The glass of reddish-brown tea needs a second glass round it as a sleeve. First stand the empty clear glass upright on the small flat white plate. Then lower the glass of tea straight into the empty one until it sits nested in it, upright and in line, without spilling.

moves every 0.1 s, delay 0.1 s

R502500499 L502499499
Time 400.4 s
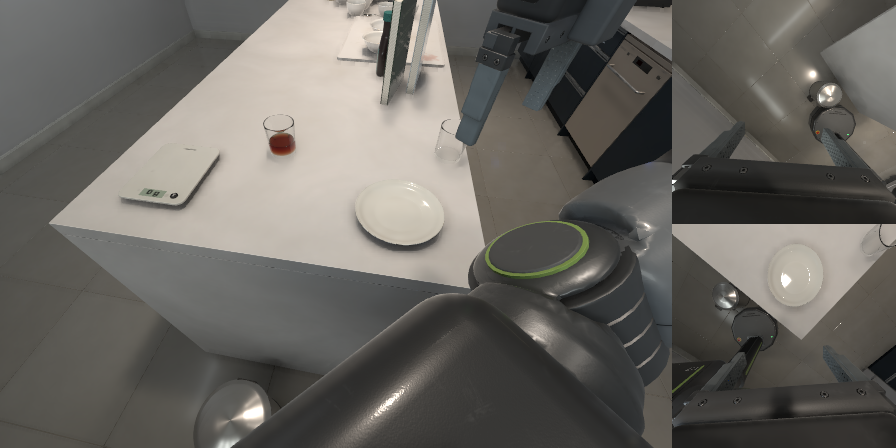C550 R547542320500600500582500557110e614514309 L310542225500600500582500557110e380500205

R502498499e500498500 L502497499
R502493499e500494501 L502493499e499495502
R502487499e500487501 L502487499e499488502
R502482499e500479498 L502480499e499483502
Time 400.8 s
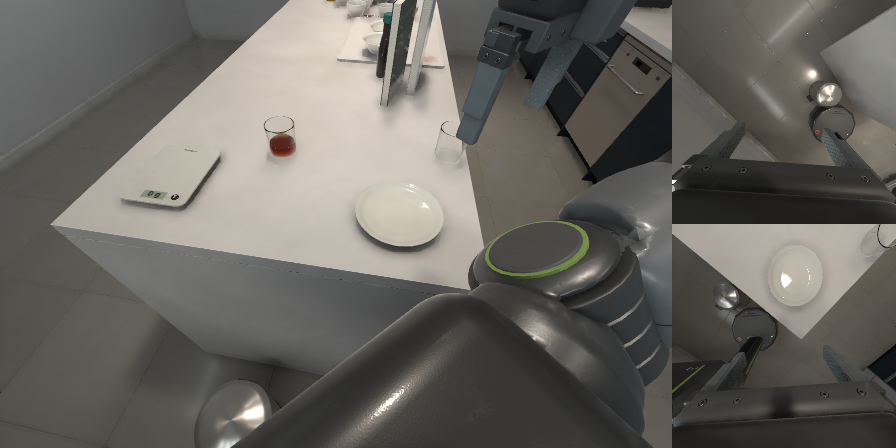C551 R547542320500600500582500557110e614513308 L310542225500600500582500557110e380500205

R502477499e500469489 L502475499e499482504
R502475499e500466485 L501475499e498483505
R502476498e499470490 L501476499e498483504
R501479499e499476497 L502479499e499481503
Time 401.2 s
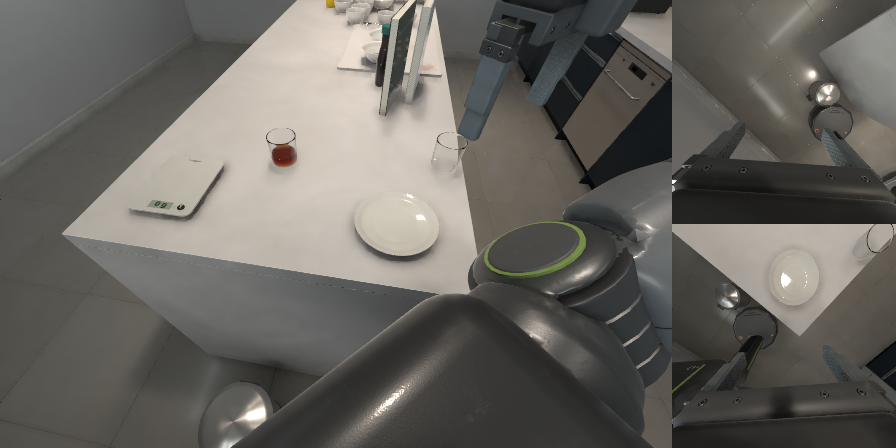C550 R547540320500600500582500557110e614509304 L310541225500600500582500557110e379500206

R501480500e499479500 L502480499e499481502
R502481500e500480501 L502479500e499481502
R502481499e500480500 L502479500e499481502
R502480499e500480501 L502480499e499481501
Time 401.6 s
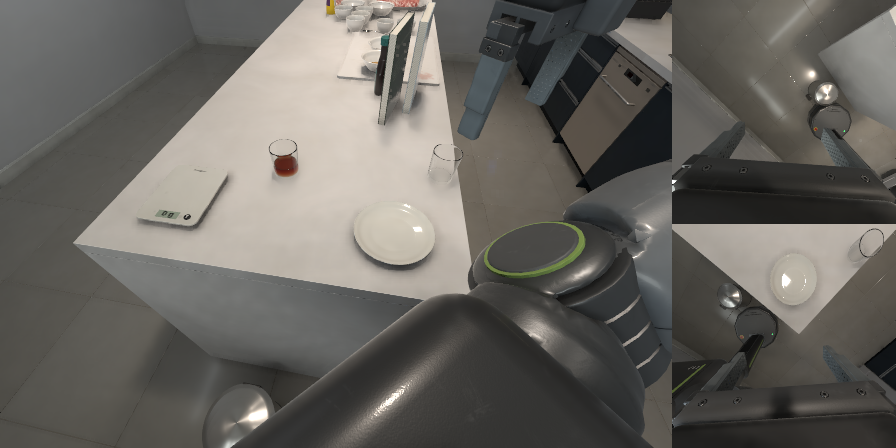C551 R547540320500600500582500557110e614509304 L310541225500600500582500557110e380500206

R502479499e500479501 L502480498e499481501
R502479499e499477498 L502478498e499481502
R502480499e499477498 L502478499e499482503
R502481499e500480501 L502480499e499482502
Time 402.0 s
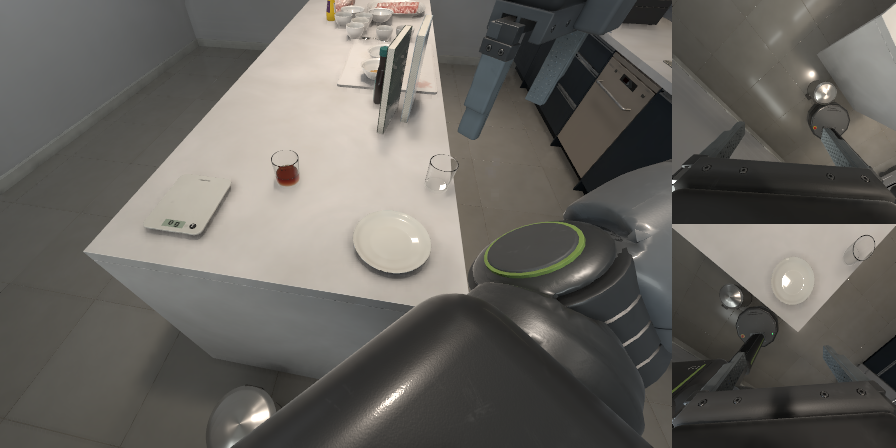C550 R547540320500600500582500557110e614509304 L310541225500600500582500557110e380500206

R502483499e500486508 L502483499e500481501
R502488499e500497518 L502488499e500481499
L502494500
hold
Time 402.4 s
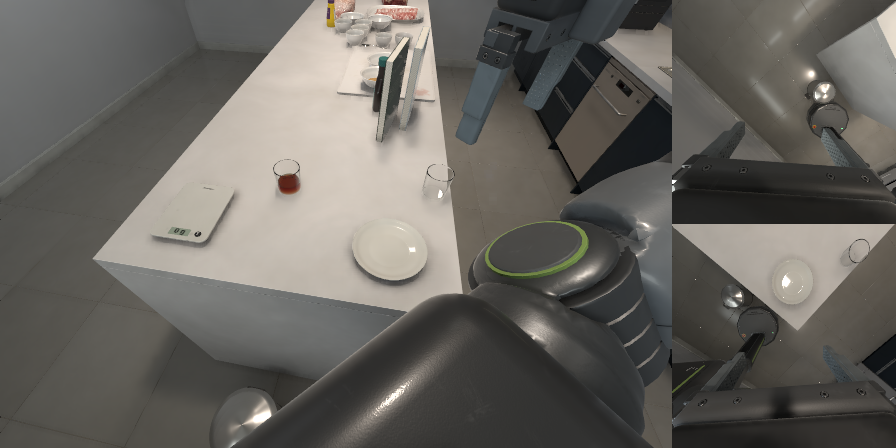C550 R547542320500600500582500557110e614514309 L310543225500600500582500557110e380500205

hold
hold
hold
hold
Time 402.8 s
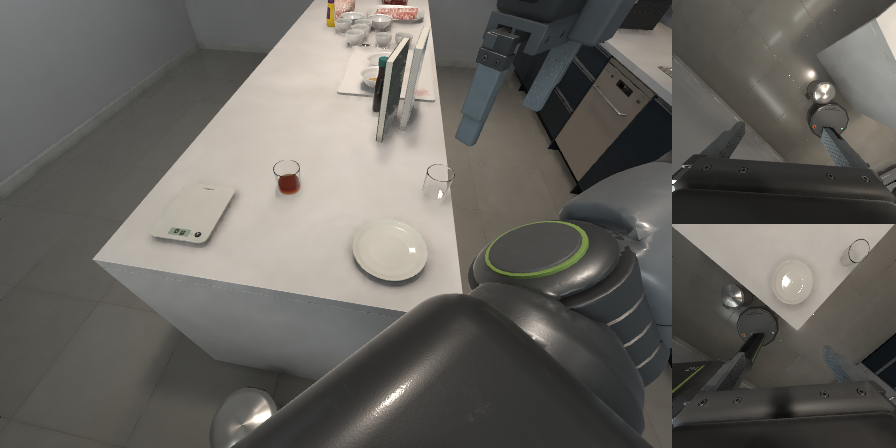C550 R547542320500600500582500557110e614513308 L310542225500600500582500557110e380500205

R502500499
R499501499498501502500 L502499499
R494502498495502504500
R489503497491502507500
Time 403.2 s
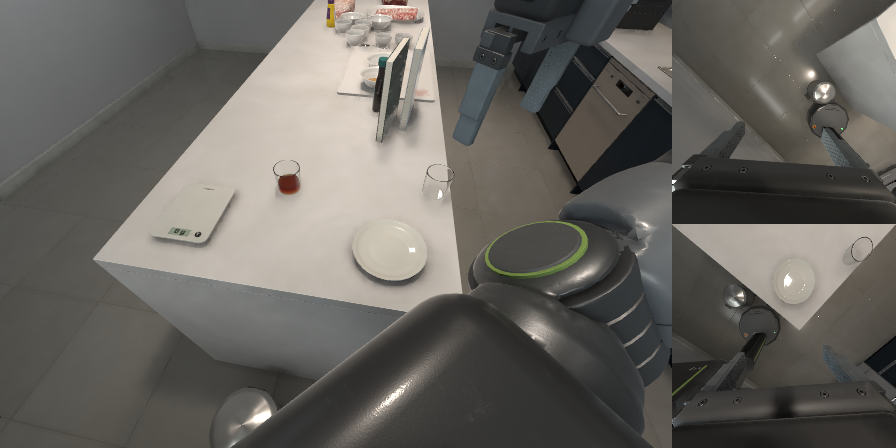C550 R546542320498600498583503556110e614513309 L310542225500600500582500557110e380500205

R485504495488503509500
R481504495485505511500
R477502495481507512500e496513516
R473500494477509513500
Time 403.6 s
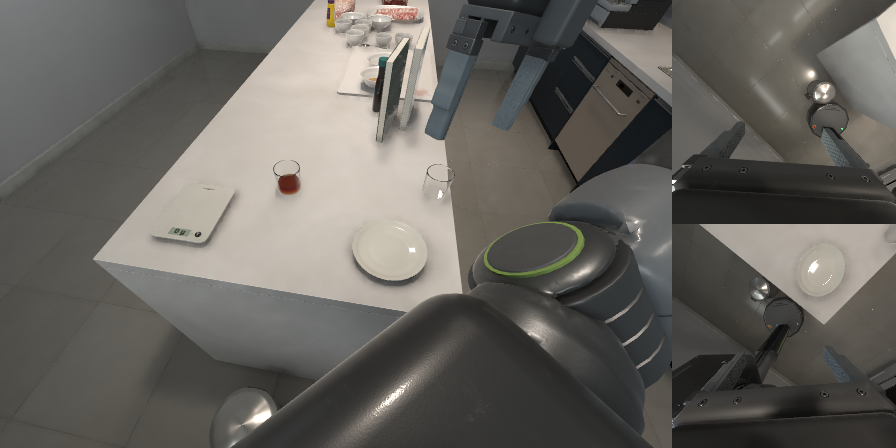C551 R536544318481595474584530545110e612521317 L310542225500600500582500557110e380500205

R471496493472511514500
R469492496468513515500
R468488502464515515500
R470484510459517513500
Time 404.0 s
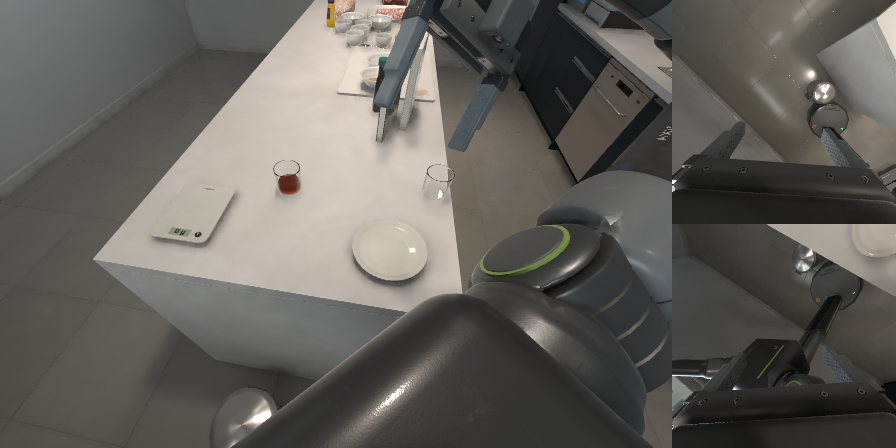C550 R521541318454566441579561506110e610533326 L310542225500600500582500557110e380500205

R472482519454519512500
R476481531450520511500
R482484545445520510500
R489492560441520509500
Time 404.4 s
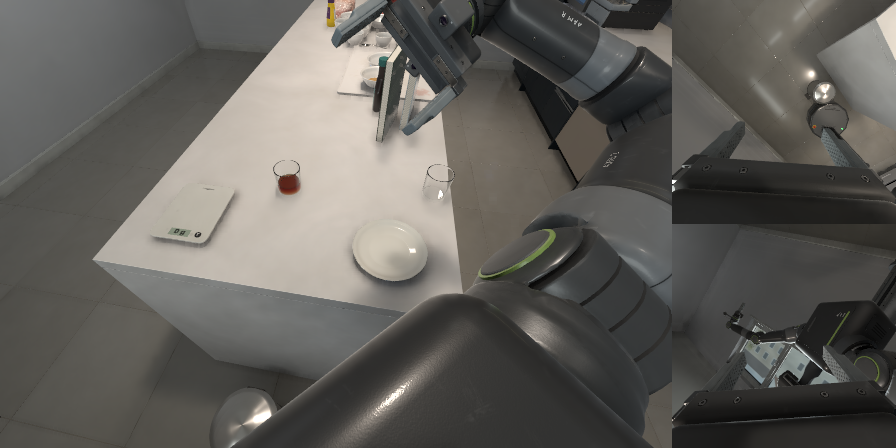C551 R511534329430512430563555446110e608549330 L310542225500600500582500557110e380500204

R497505576436519508500
R508524588432518508500
R521549597428517509500
R532569601427518509500
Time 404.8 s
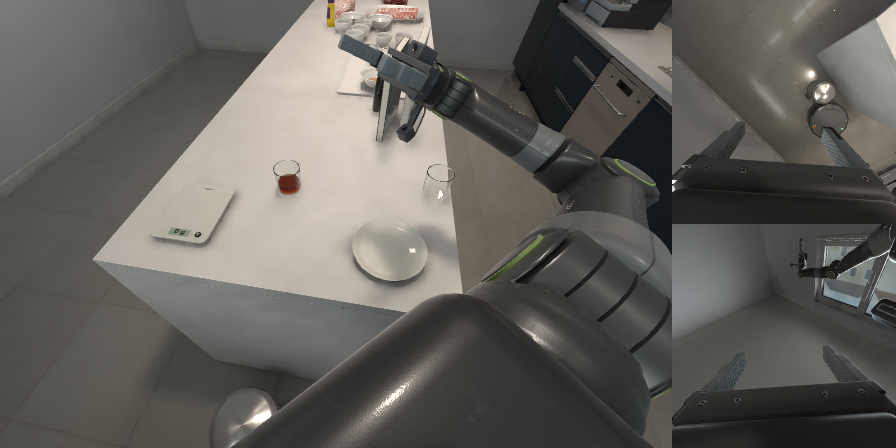C551 R513544371418444487536468412110e606584323 L310542224500600500582500557110e380499204

R537572594432518507500
R539566582439517505500
R542567571444516505500
R547574559446516506500
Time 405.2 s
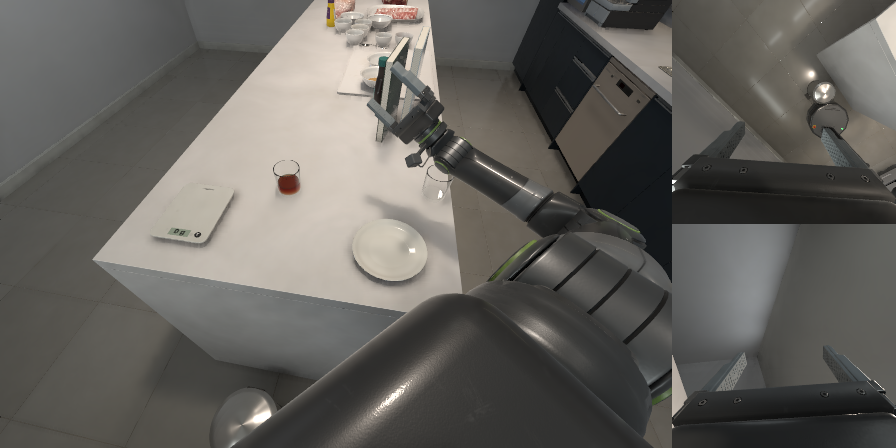C551 R530576409430460558527409469110e608593315 L310542224500600500582500557110e380499204

R550580545447517507500
R550577532450517508500
R546563521455516508500
R541544514461515506500
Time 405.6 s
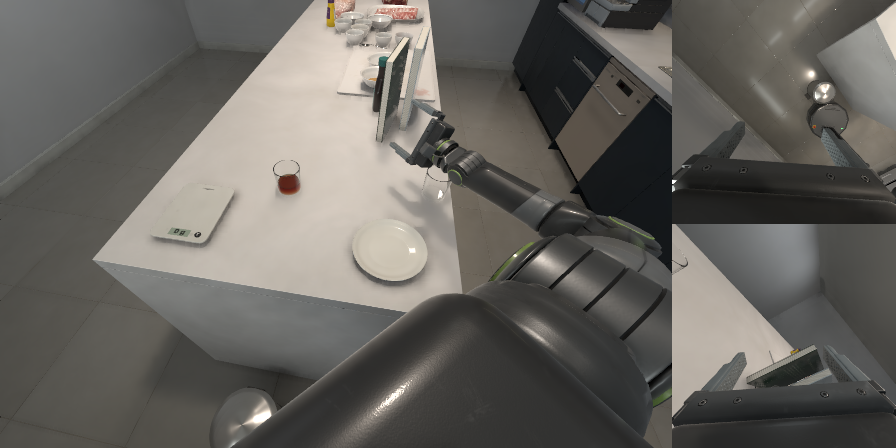C551 R552609424450510586539414532110e611592312 L310542224500600500582500557110e380500204

R536530508465514504500
R532523502467513503500
R529519495469513503500
R527516489471513504500
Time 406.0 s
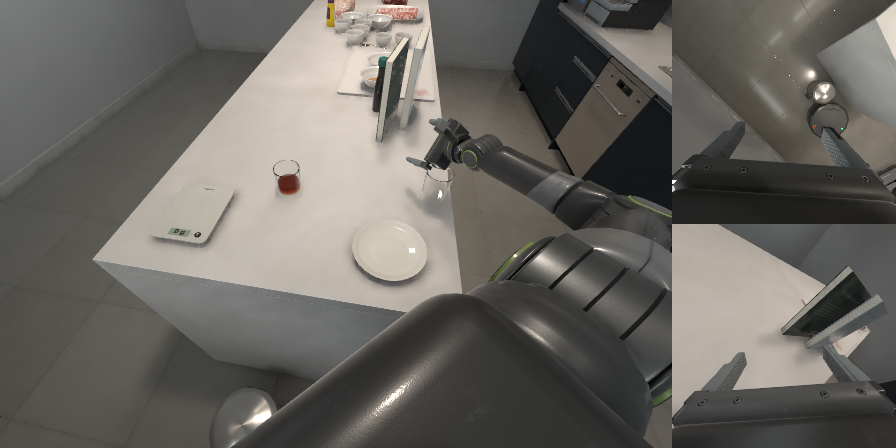C551 R564620426464546581552438559110e613584314 L310542225500600500582500557110e380500204

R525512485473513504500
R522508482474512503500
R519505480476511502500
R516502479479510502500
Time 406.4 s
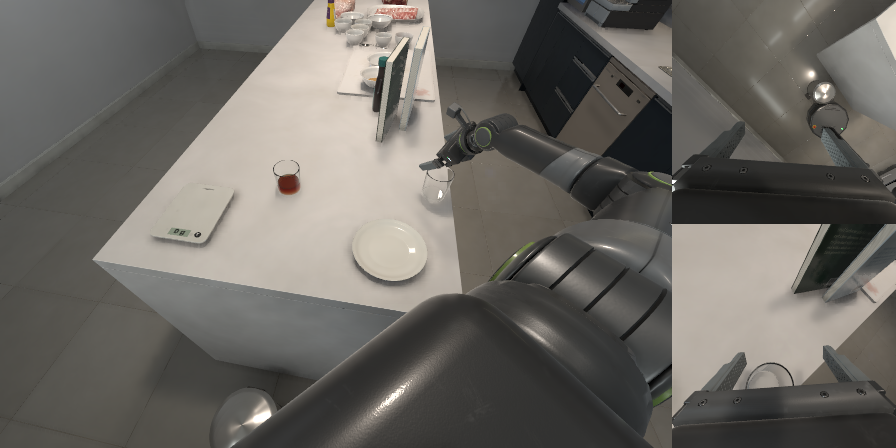C551 R575626420474574562568468566110e615575317 L310542225500600500582500557110e380500204

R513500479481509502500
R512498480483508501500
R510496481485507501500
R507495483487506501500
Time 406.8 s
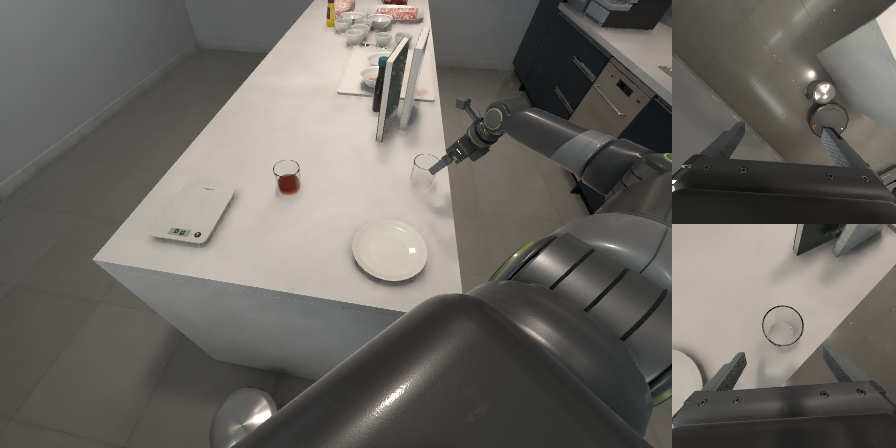C551 R581626410479589540578491562110e616567319 L310542225500600500582500557110e380500204

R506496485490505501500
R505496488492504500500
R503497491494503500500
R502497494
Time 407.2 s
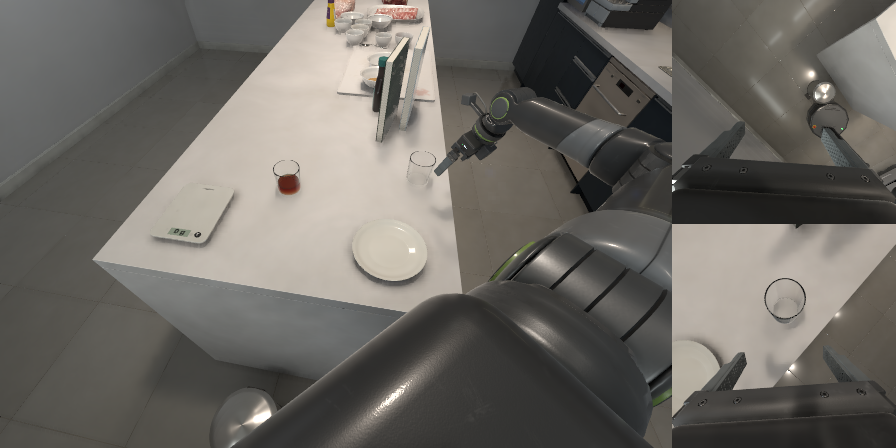C551 R583625406481593530582499558110e616565320 L310542225500600500582500557110e380500204

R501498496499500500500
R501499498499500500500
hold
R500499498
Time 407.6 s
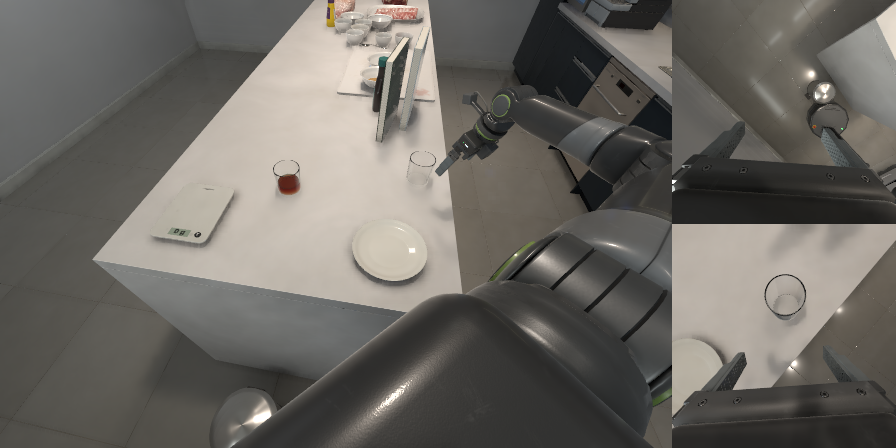C551 R583624405481594528582500557110e616564320 L310542225500600500582500557110e380500204

hold
R500498499
R499499501
R497500504
R496501506
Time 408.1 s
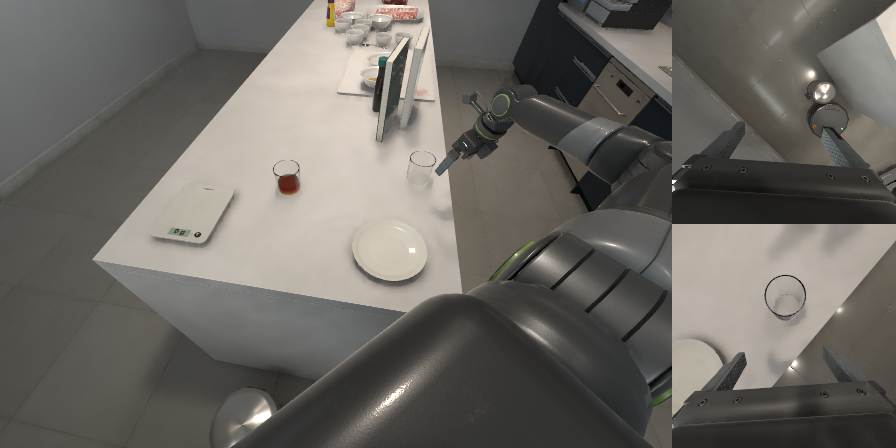C551 R582624406481594528582500557110e614566321 L310542225500600500582500557110e380500205

R495502509
R493502513
R492504516
R491506518
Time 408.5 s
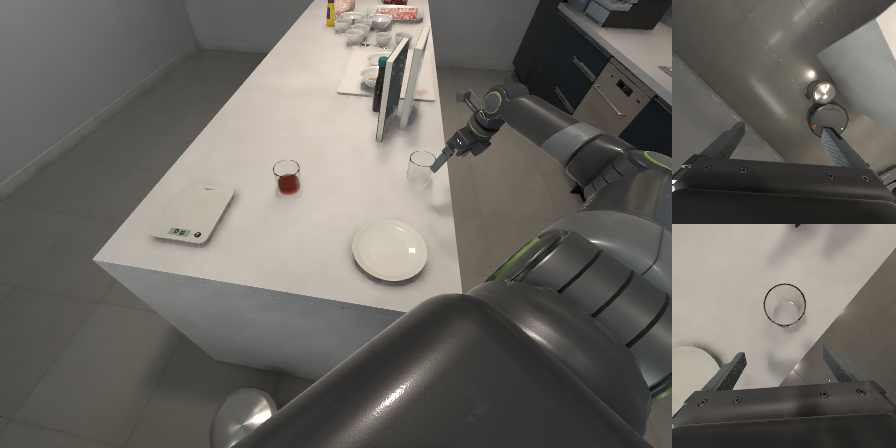C551 R580626411481594528582500557110e608574326 L310542225500600500582500557110e380500205

R490508518
R490510517
R491512516
R491513515
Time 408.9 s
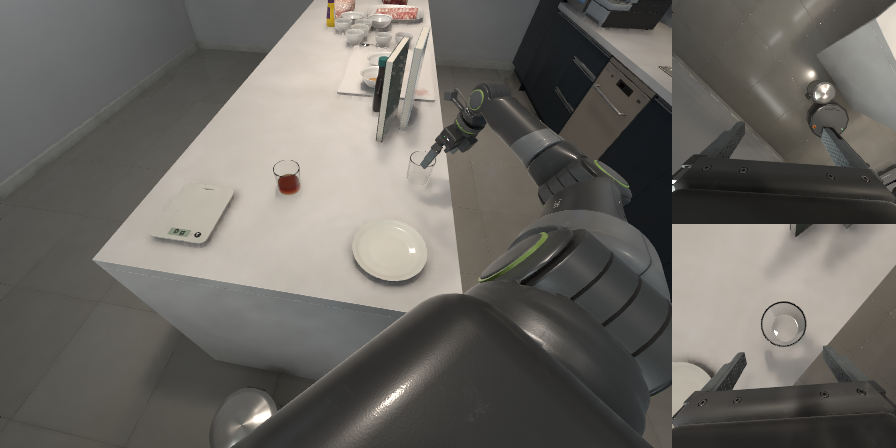C551 R576629419480594528582500557110e600581331 L310542224500600500582500557110e380499204

R490514513
R491515512
R492515509
R494514507
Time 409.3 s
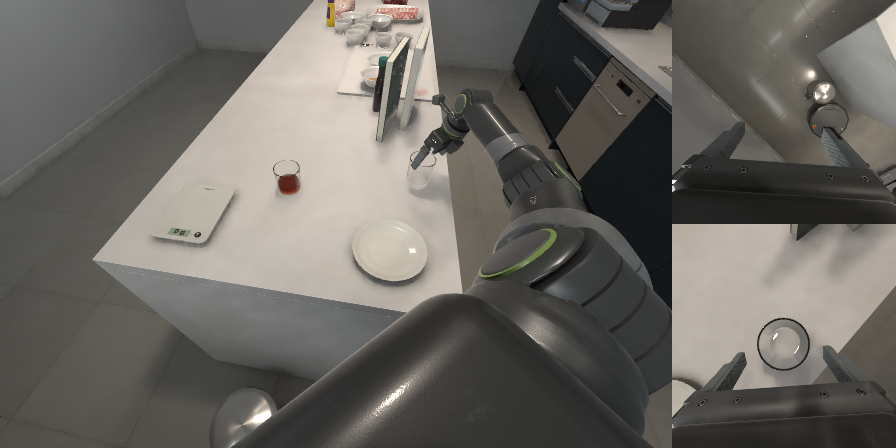C551 R571637426480594528582500557110e587586338 L310542224500600500582500557110e380499204

R496512505
R496510503
R498507501
R499505500
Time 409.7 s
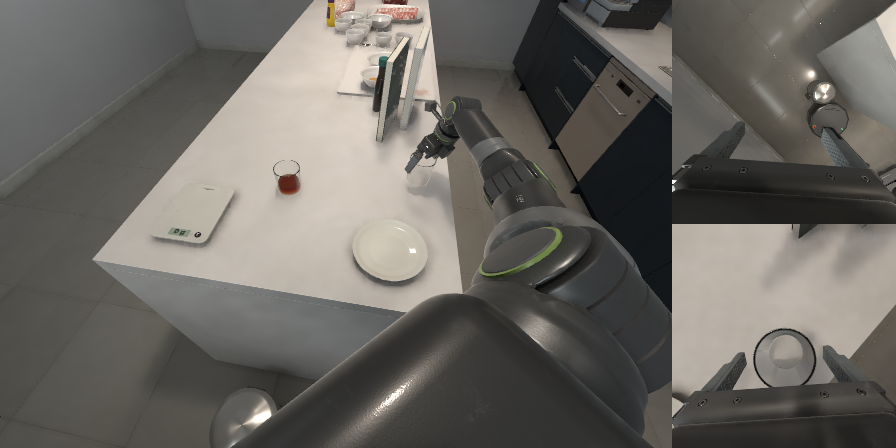C551 R569642428481594528582500557110e583588340 L310542224500600500582500557110e380499204

hold
hold
hold
hold
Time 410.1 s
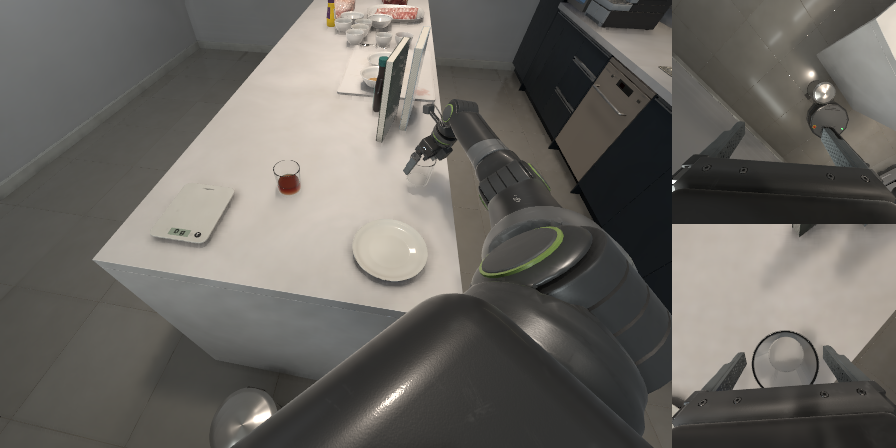C551 R569644429481594528582500557110e582588340 L310542224500600500582500557110e380499204

hold
R501498498
R501498497
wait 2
R501499498500500500494
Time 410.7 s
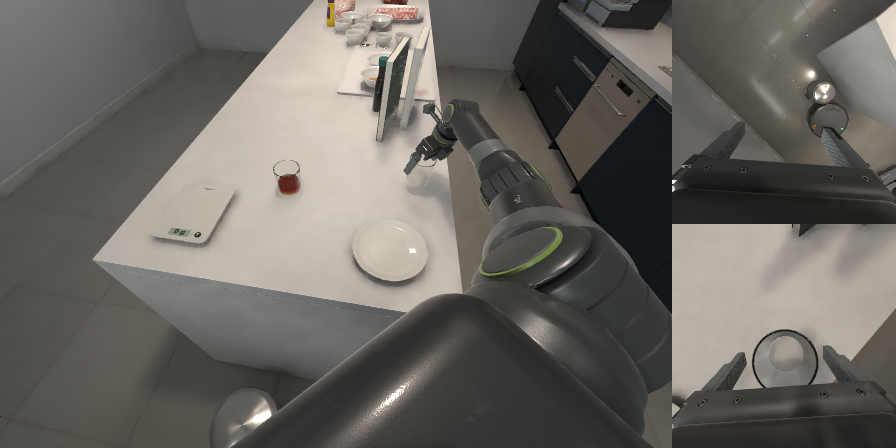C551 R569643429481594528582500557110e583588340 L310542224500600500582500557110e380499204

R501499499
hold
R501499499
hold
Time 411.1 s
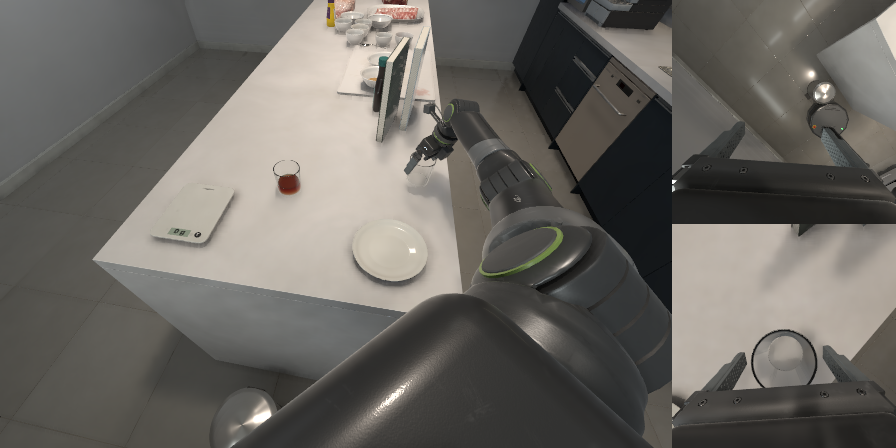C551 R569644429481594528582500557104e582588340 L310542224500600500582500557110e380499204

R500498499500500500494
hold
R500499498500500500494
hold
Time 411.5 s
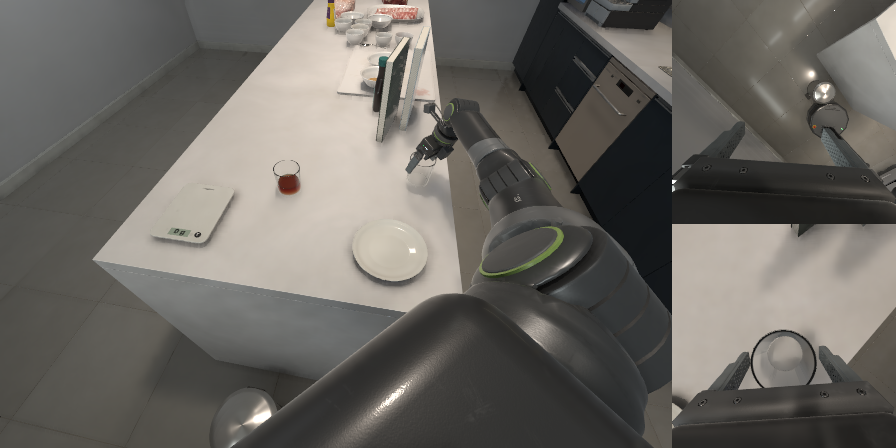C551 R569643429481594528582500557092e582588340 L310542224500600500582500557110e380499204

R501499498501500500494
hold
R500499498500500500494
R500499499
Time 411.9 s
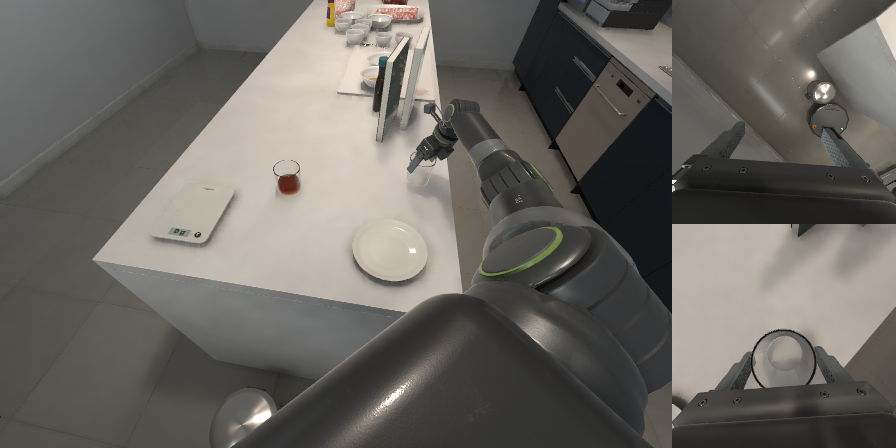C551 R569643429481594528582500557081e583588340 L310542224500600500582500557110e380499204

R500499499500500500494
hold
R500499498500500501494
R500498498
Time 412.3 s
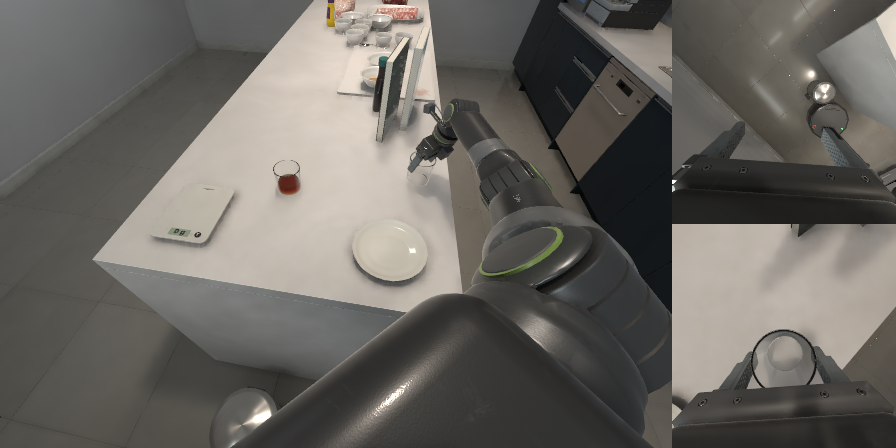C551 R569643429481594528582500557080e582588340 L310542224500600500582500557110e380499204

R500496498500500500500
R500493498
R500489498
R499485496
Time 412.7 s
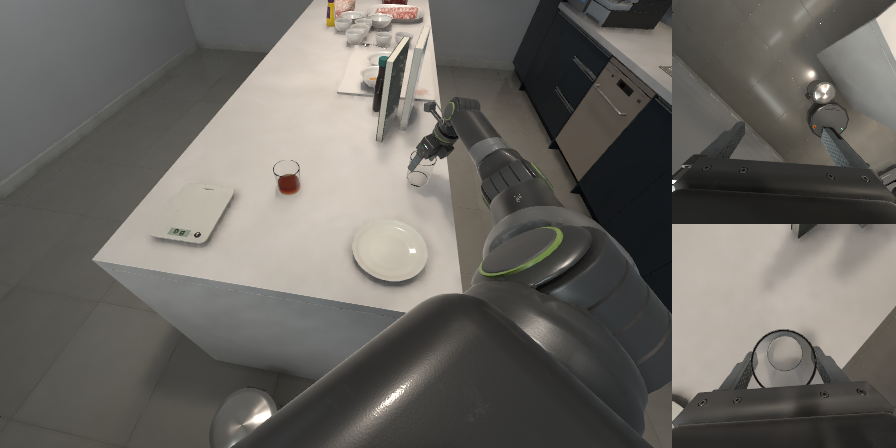C551 R569642429481594528582500557080e583588339 L310542224500600500582500557110e380499204

R498481493
R496480490
R494480487
R493483483
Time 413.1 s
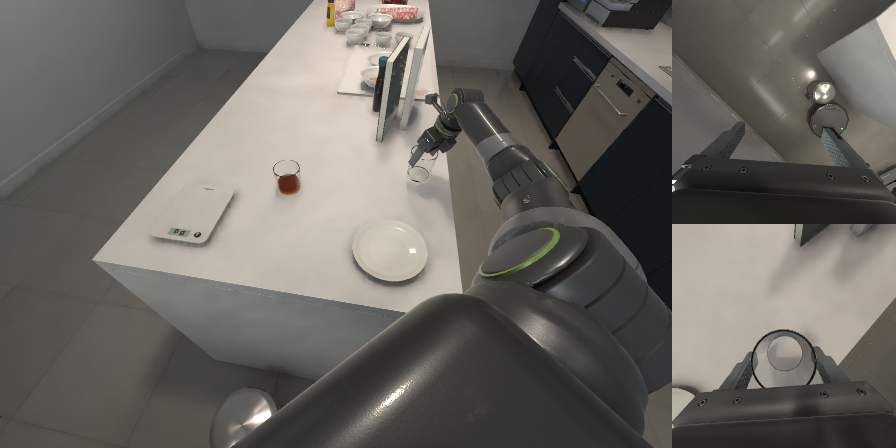C551 R568635426481594528582500557080e587586338 L310542224500600500582500557110e380499204

R492485479
R490489475
R489491471
R488492468
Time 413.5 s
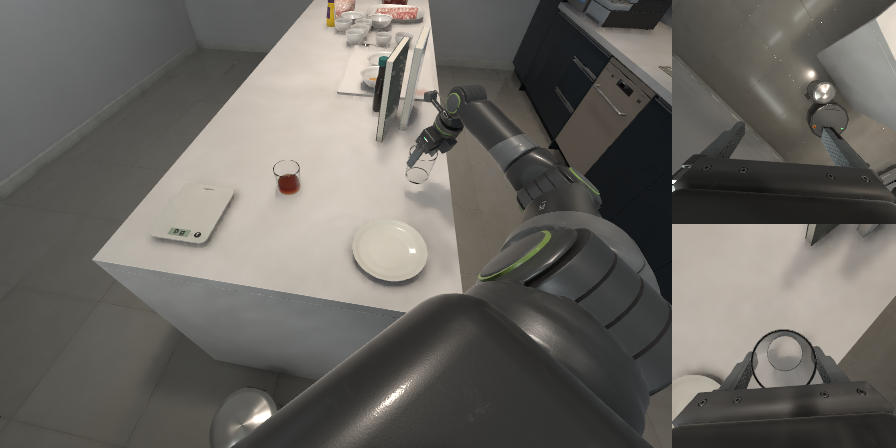C551 R563629415481594528582500557080e598585330 L310542224500600500582500557110e380499204

R486492466
R485494465
R486495466
R486496465
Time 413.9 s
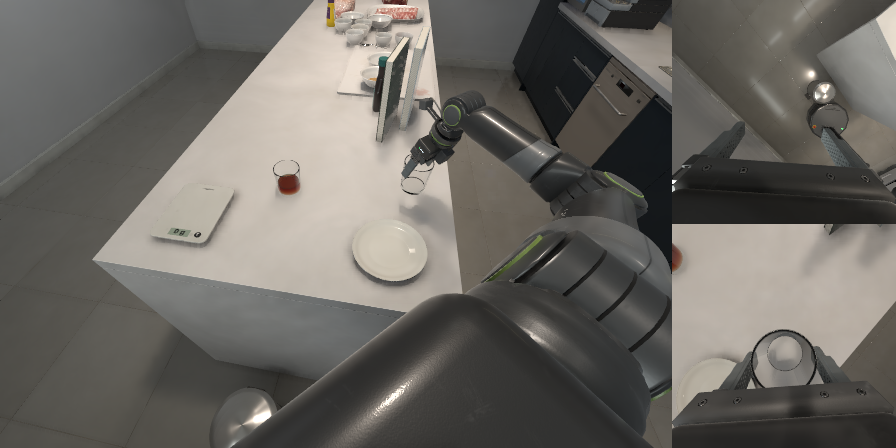C551 R556627401481594528582500557080e607581324 L310542224500600500582500557110e380499204

R485496464
R484498463
R484499463
R484500464
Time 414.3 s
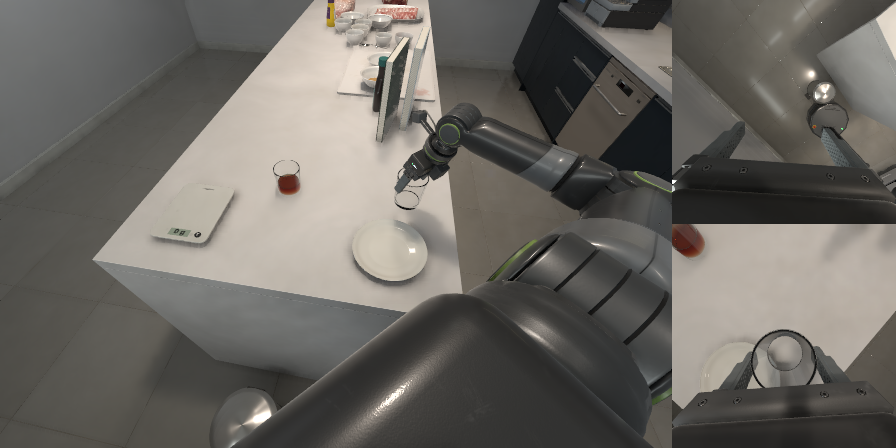C551 R549627385481594528582500557080e613576319 L310542224500600500582500557110e380499204

R485500465
R487502467
R489503470
R490505472
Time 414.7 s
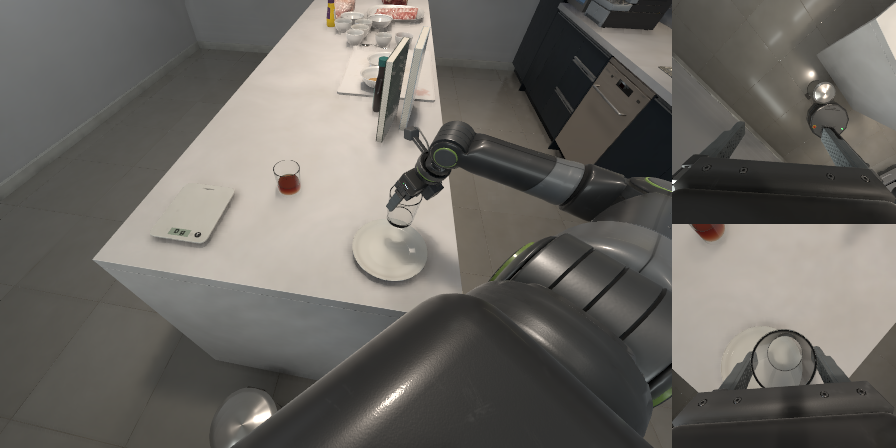C551 R543628372481594528582500557080e615577316 L310542224500600500582500557110e380500204

R491505473
R492506476
R492508479
R494510483
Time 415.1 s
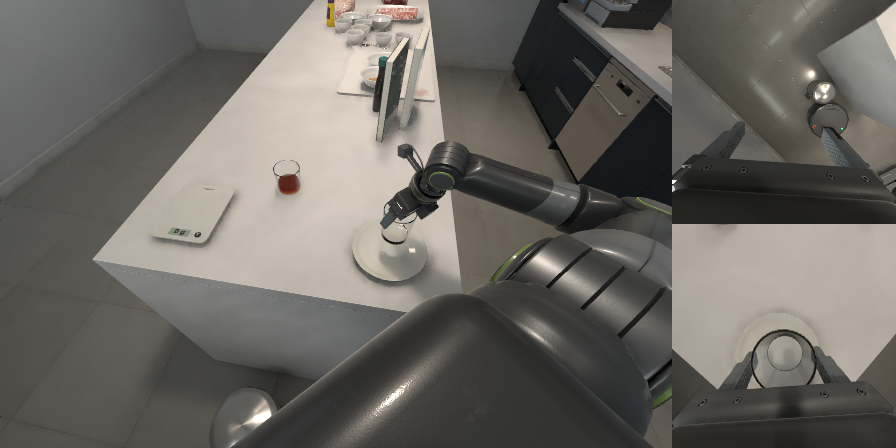C551 R538632361481594528582500557080e614586311 L310542225500600500582500557110e380500205

R496511488
R497510493
R498509497
R500506499
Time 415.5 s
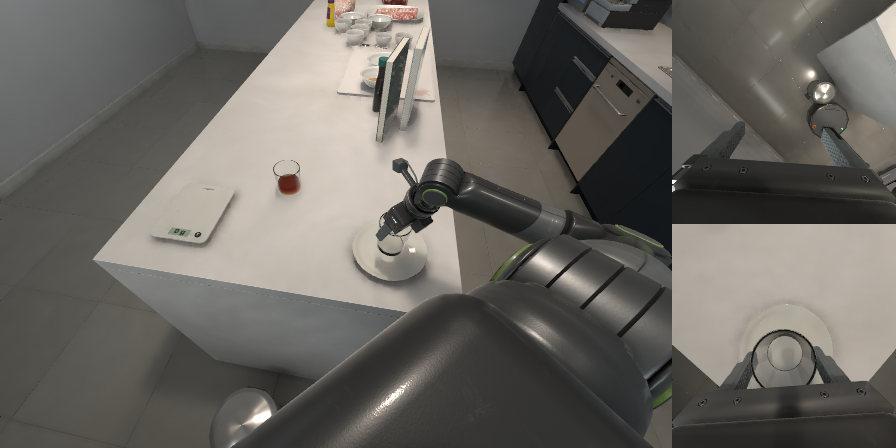C551 R537637358481594528582500557080e611596307 L310542225500600500582500557110e380500205

R501503499
hold
hold
hold
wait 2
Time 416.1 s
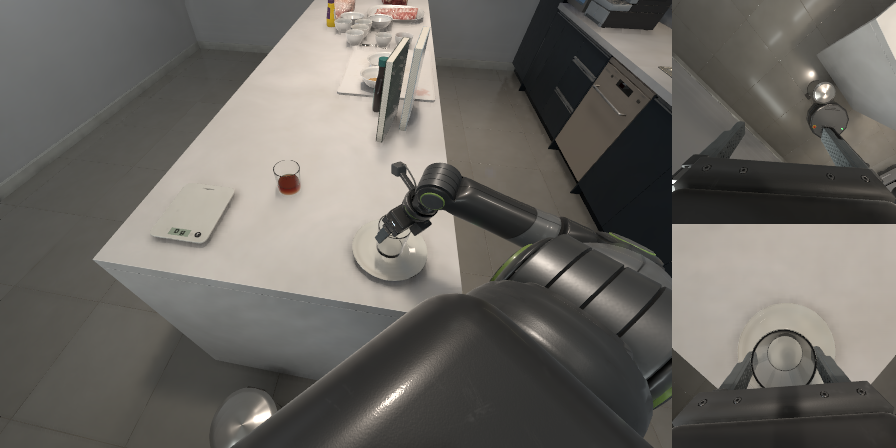C551 R537638358481594528582500557080e611597307 L310542225500600500582500557110e380500205

R501499500
hold
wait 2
R501500499
R501500500
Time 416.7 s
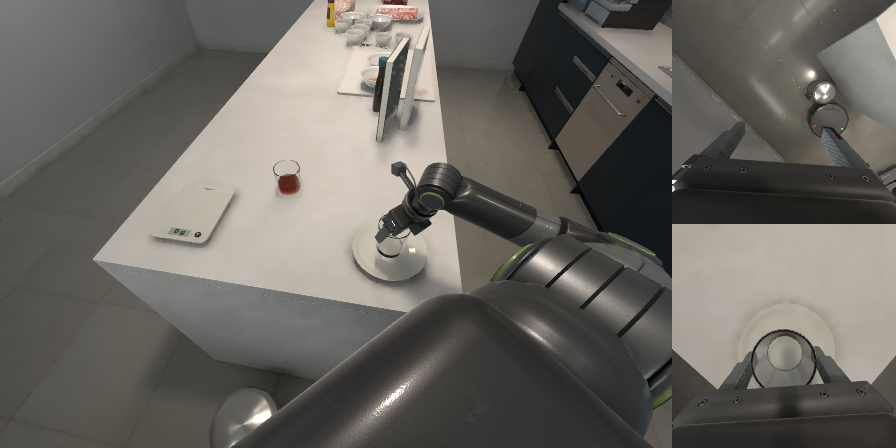C551 R537638358481594528582500557080e610597306 L310542225500600500582500557110e380500205

R501501500
R501502500
R501503499
R500503499
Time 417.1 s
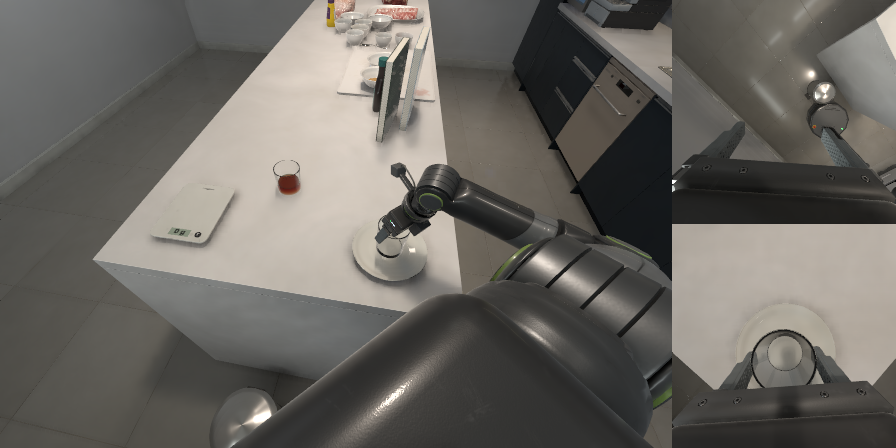C551 R537640358481594528582500557080e610599306 L310542225500600500582500557110e380500205

R500503499
R501503499
R501503499
R501502499
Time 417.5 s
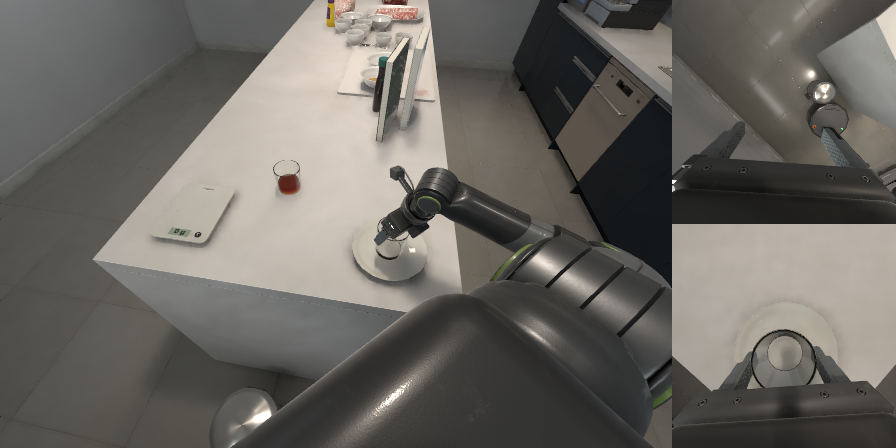C551 R537641358481594528582500557080e609601305 L310542225500600500582500557110e380500205

R501501499
hold
hold
R501501500500500500531
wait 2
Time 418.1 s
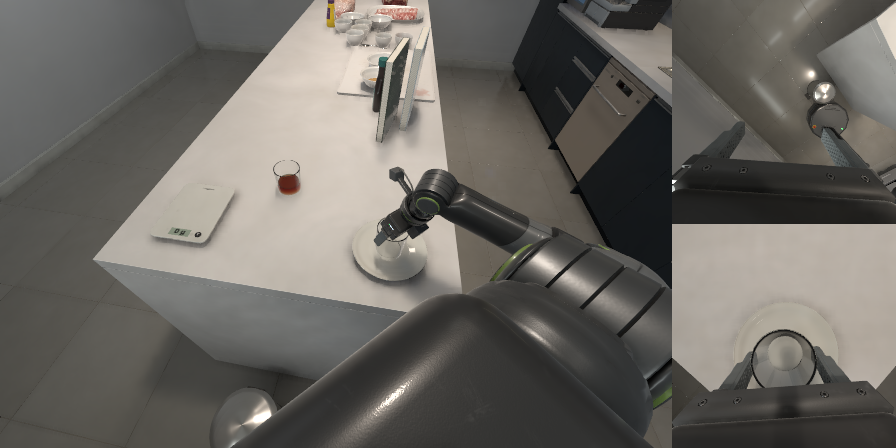C550 R536642359481594528582500557080e608602305 L310542225500600500582500557110e380500205

hold
hold
hold
hold
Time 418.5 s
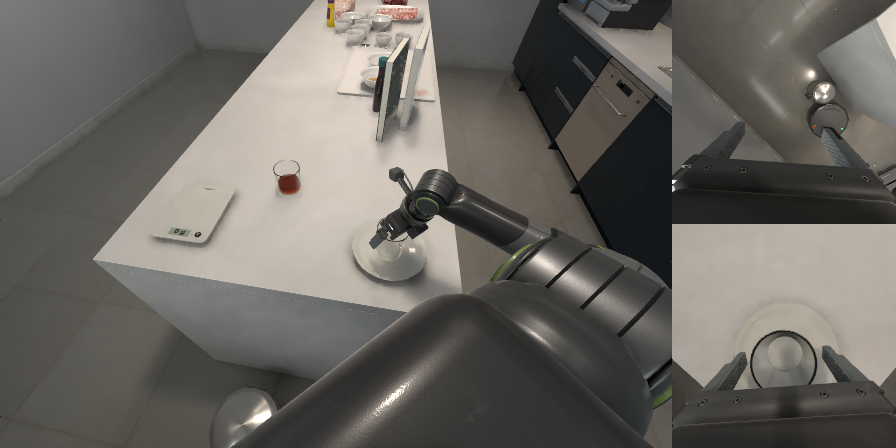C551 R536642359481594528582500557110e608602304 L310542225500600500582500557110e380500205

hold
hold
hold
hold
R501498499
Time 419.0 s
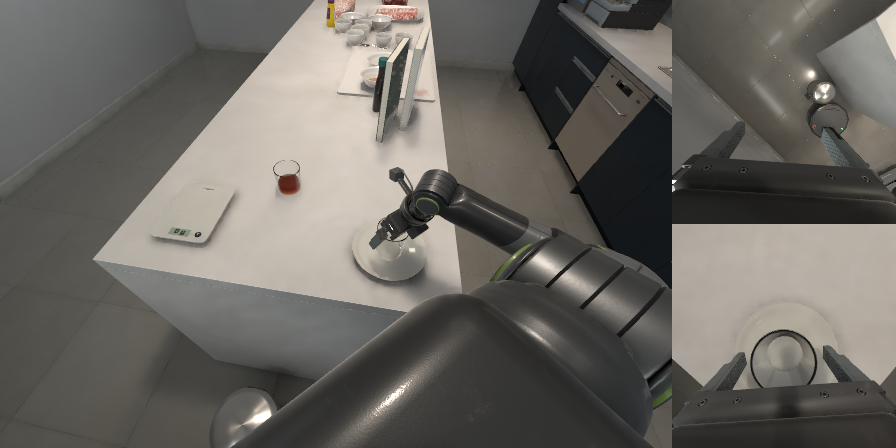C550 R536642359481594528582500557110e608602304 L310542225500600500582500557110e380500205

R501496499
R502493499
R502489498
R501485498
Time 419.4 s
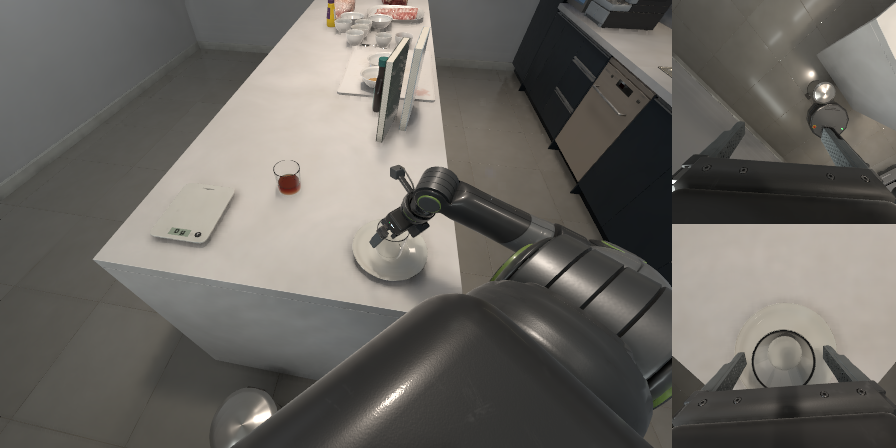C551 R537639358481594528582499557110e610599306 L310542225500600500582500557110e380500205

R501481499
R502478501
R503475503
R501473508
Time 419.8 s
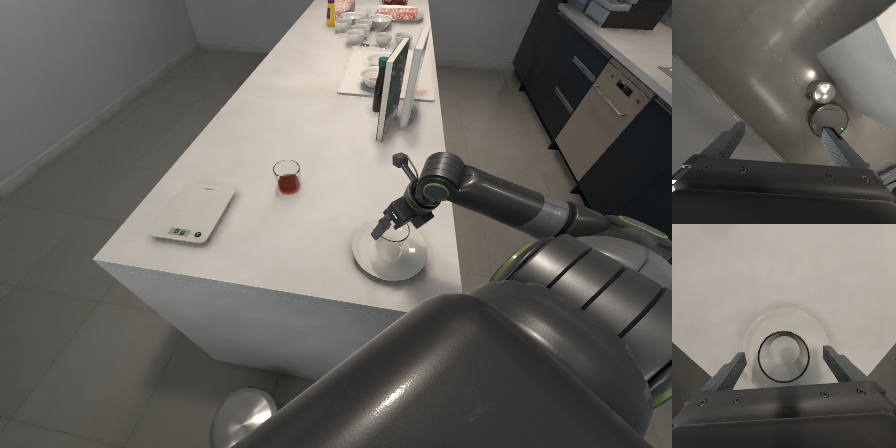C551 R537630359481594528582499557110e613587312 L310542225500600500582500557110e380500205

R498474513
R494479521
R489485527
R484491531
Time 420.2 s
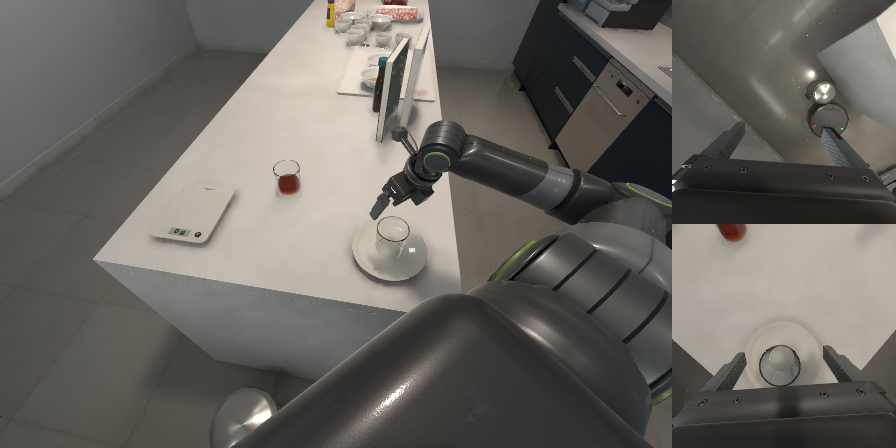C550 R535621367481594528582499557110e611581319 L310542225500600500582500557110e380500205

R481495532
R478497532
R476498531
R472499531
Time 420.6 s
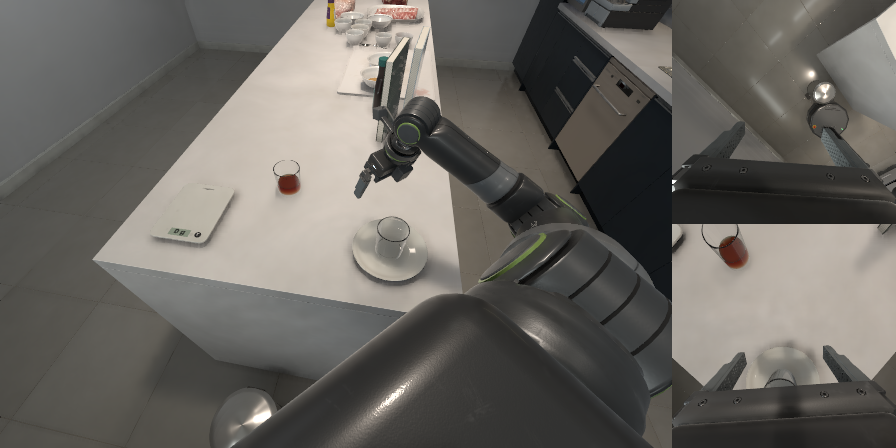C551 R524619383481594527582500557110e589598329 L310542224500600500582500557110e380499204

R469499531
R468500530
R468501528
R468502524
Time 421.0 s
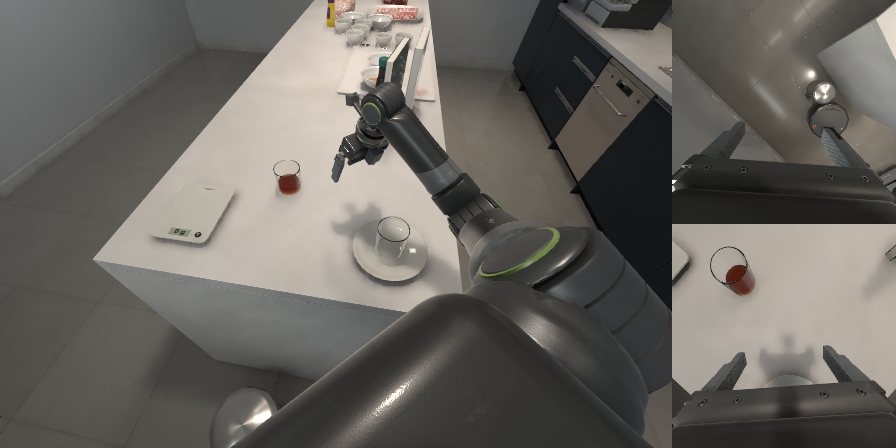C551 R510619396481594527582500557110e566604337 L310542224500600500582500557110e380499204

R467503521
R465502518
R464501515
R465502513
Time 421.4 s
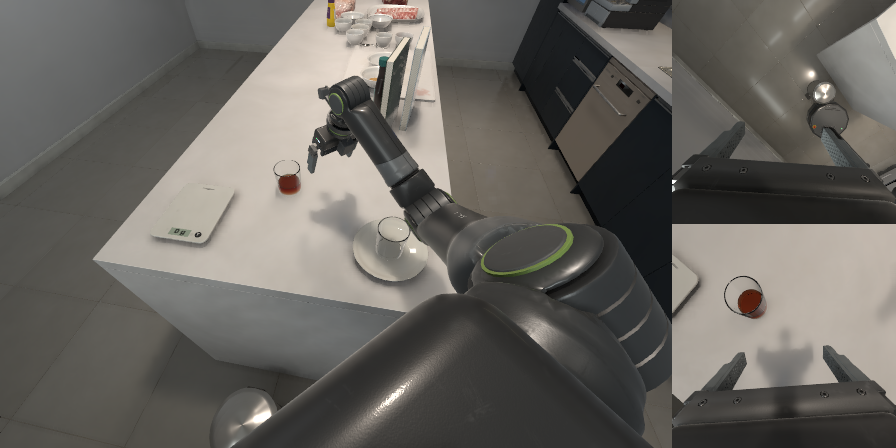C551 R494621405481594527582500557110e545604340 L310542224500600500582500557110e380499204

R468503511
R471503510
R474504509
R477505507
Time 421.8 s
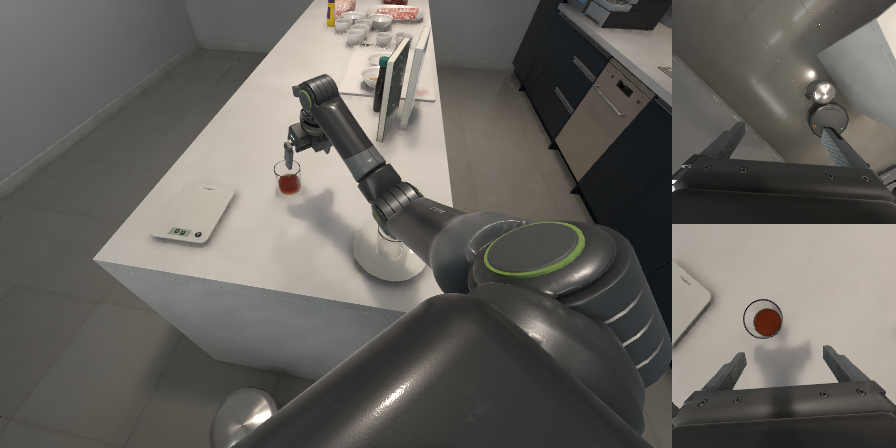C551 R480622410481594528582500557110e531601341 L310542224500600500582500557110e381499204

R480506505
R482507504
R484507504
R488506503
